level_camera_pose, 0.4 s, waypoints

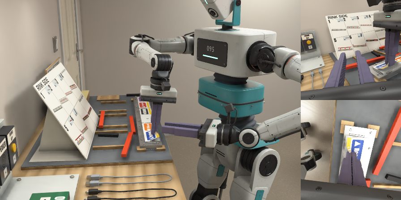R 9 471 1196, -11 99 -1, -99 -11 -9, 0. L 50 401 1045, -94 0 33, 33 0 94, 24. Base. Camera 531, 0 28 96, 100 1 0
R502618549489599499401489491000 L512600511406500533533500594024 B500500500

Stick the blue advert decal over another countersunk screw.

R502620549493600499401493491000
